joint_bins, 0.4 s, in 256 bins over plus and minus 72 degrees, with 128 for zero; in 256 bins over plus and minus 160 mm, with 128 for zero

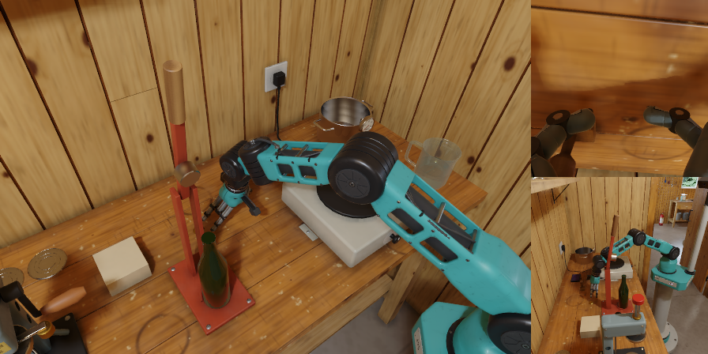R joints 23 57 65 9 44 -83, 626 -295 30, 17 -19 -97, 60 80 -6, 36, tips 0 -26 108, 19 84 110, 0 25 109, -19 86 108. Camera 436 374 818, 11 -71 -69, -99 -16 2

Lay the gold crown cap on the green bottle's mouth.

120 132 123 146 118 137 88 128 128 128 128 128 128 128 128 128 128 128 128
